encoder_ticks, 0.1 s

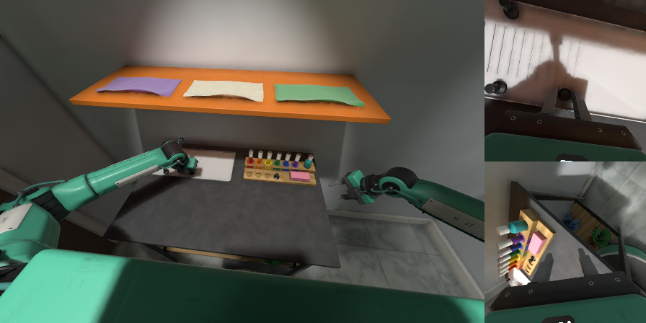R joints 42 76 -63 118 -106 48 85, 513 -342 95, 35 35 -87, -62 -61 -50, 50. L joints 45 53 -63 103 -132 71 48, 606 313 29, 34 0 -94, 0 -100 0, 31. Torso joints 661. Base. Head 6 49. Camera 132 7 669, 66 7 -75, 10 -100 0
2525,2915,1335,3385,843,2592,3011,50,2563,2651,1327,3215,548,2856,2591,31,661,0,0,2048,2113,2602

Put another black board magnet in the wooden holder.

2525,2915,1335,3385,843,2592,3011,50,2563,2651,1328,3215,549,2856,2590,27,661,0,0,2048,2113,2601
